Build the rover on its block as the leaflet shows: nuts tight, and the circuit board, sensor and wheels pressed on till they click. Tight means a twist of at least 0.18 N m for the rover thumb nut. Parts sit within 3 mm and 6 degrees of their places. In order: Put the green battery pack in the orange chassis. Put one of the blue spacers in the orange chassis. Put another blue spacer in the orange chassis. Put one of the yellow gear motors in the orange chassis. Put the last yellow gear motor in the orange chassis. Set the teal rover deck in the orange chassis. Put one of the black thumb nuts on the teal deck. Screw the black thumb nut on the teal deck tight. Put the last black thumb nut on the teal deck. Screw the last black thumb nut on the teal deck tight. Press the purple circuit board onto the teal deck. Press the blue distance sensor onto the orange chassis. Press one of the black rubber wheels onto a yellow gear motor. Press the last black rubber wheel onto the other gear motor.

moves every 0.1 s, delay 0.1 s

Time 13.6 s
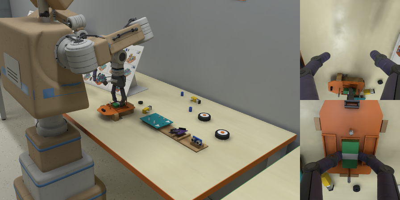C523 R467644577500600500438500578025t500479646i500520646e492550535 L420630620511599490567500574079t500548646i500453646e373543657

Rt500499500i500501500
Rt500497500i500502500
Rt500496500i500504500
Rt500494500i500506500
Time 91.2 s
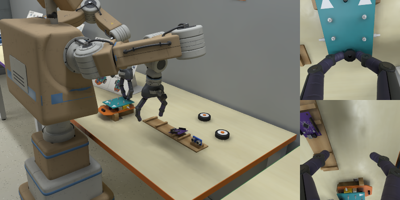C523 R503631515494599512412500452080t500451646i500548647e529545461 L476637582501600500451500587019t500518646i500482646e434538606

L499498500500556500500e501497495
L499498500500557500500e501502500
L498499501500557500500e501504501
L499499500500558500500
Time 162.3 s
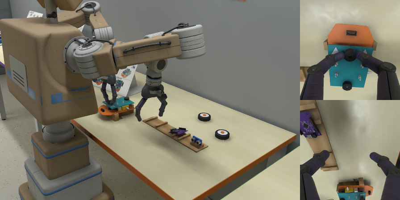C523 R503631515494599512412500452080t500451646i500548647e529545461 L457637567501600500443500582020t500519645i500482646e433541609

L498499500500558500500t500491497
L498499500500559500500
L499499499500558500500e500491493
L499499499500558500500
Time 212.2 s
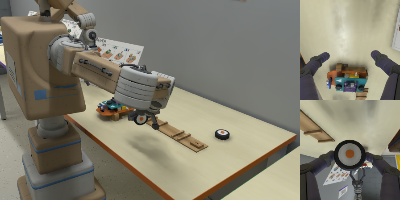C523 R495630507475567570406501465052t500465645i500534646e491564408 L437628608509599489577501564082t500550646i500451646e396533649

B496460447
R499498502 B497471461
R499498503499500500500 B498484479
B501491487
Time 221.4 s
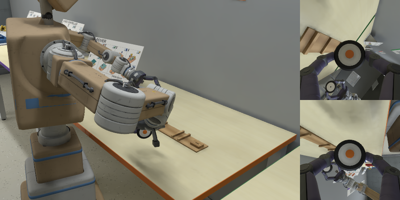C523 R497631490480567572404501473052t500465645i500534646e486564393 L507628570574543449560424523052t500534645i500465646e413581641

B500547562
B501543556
B501533543
B500521527
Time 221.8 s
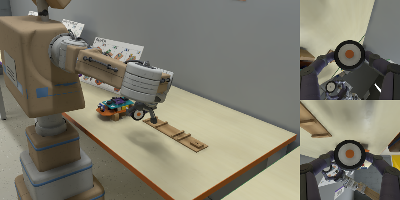C523 R490630525468567567410501456052t500465645i500534646e496564426 L485628605582543463555423534052t500534645i500465646e381581658

hold
hold
hold
hold
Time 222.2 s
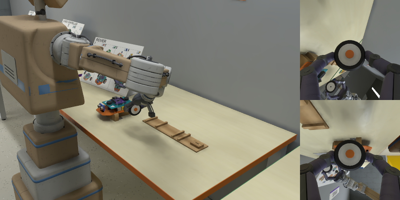C523 R487630533465567565412501452052t500465645i500534646e498564436 L479628613584543467553423536052t500534645i500465646e372581661

hold
hold
hold
R497507511503498495500 L489505495
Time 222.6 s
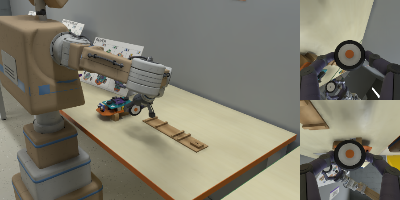C523 R487630533465567565412501452052t500465645i500534646e498564436 L479628614584543467553423536052t500534645i500465646e372581661

R496516524507497490500 L478513489
R494523534510495485500 L467520485
R493526538511495483500 L460523481
R491522536509496485500 L459524479
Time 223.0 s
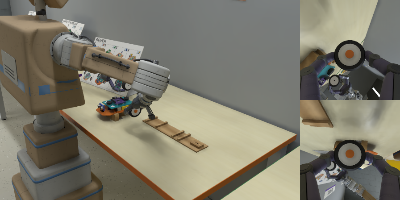C523 R486637542470565570416516449052t500465645i500534646e502568442 L471633609584543467553424536052t500534645i500466646e367585661

R490516530506497488500 L461524479
R489508524504499493500 L469521479
R489501518 L481514481
R492499511 L494508481e505511494
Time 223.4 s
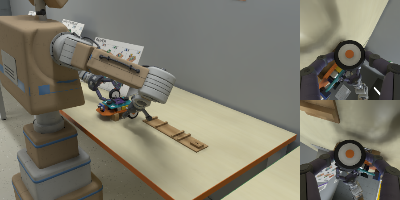C523 R483645555477563574422534447052t500465645i500534646e507576452 L456643601584543467553423536052t500534645i500466646e356593659

L504502484
L505499489
hold
hold
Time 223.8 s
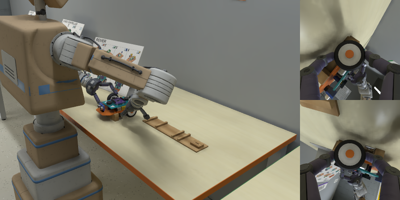C523 R481645558478563575422535448052t500465645i500534646e508578455 L455646594584543467553423536052t500534645i500466646e359597656

hold
hold
L500499500
R498498501 L501499499
R496498503500500499500 L501499498
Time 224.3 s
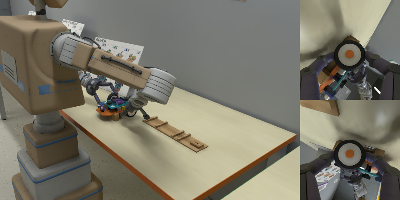C523 R481645558478563575422535448052t500465645i500534646e508578455 L456646594584543467553423536052t500534645i500466646e359597656

R495498504 L501499498501500500500
R495498503 L501499498
R496499503 L501499498
L500499497
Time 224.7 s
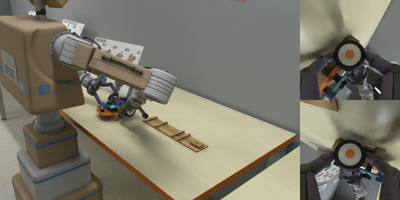C523 R479644559478563575423535448052t500465645i500534646e508578456 L457646594584543467553423536052t500534645i500466646e360597656

R498499501 L500499497
R497498502 L501498496
R496498504 L502498495
R500499499 L499499500
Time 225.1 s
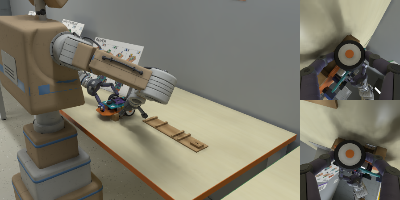C523 R479644560478563575423535448052t500465645i500534646e508579457 L457646593584543467553423536052t500534645i500465646e361598656

hold
hold
hold
hold
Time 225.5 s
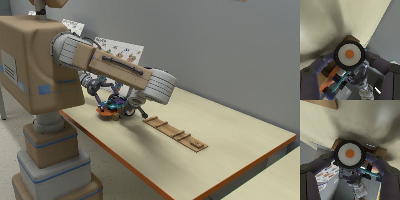C523 R479644560478563575423535448052t500465645i500534646e508579457 L457646593584543467553423536052t500534645i500466646e361598656

hold
L499498499
R499499500499500500500 L498498500
L497498500
R500498500499500500500 L498498500
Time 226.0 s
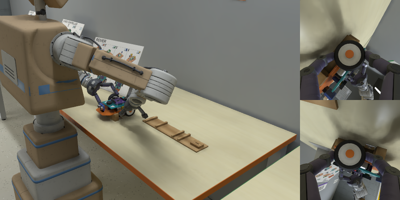C523 R479645560478563574422535447052t500465645i500534646e508579457 L457646593584543467553423536052t500534645i500465646e361598656

L499498499
L501498498
R499499500 L501499497
R497499502 L501499497
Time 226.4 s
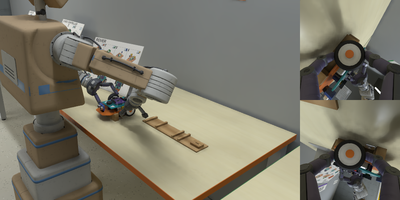C523 R479644560478564574422534447052t500465645i500534646e509578458 L457645593584543467553423536052t500534645i500465646e361598656

R496499504 L502499496
R495498505 L503499495
R496499504 L502499495
R497499503 L501498496500501500500
